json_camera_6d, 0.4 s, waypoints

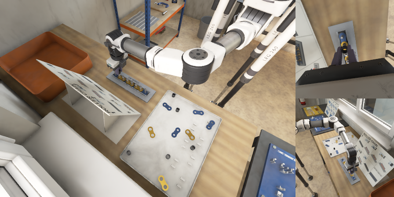R -165 -158 789, -13 42 90, 58 -70 41, 18. Base. Camera 1473, 0 -51 -86
{"arm": {"position": [-0.165, -0.158, 0.789], "rotation": [-0.806, -0.571, 0.155, 0.577, -0.703, 0.415], "gripper": 0.018}, "base": [0.000, 0.000, 0.000]}

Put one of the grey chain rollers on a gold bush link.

{"arm": {"position": [-0.167, -0.154, 0.792], "rotation": [-0.810, -0.567, 0.149, 0.571, -0.703, 0.424], "gripper": 0.000}, "base": [0.000, 0.000, 0.000]}
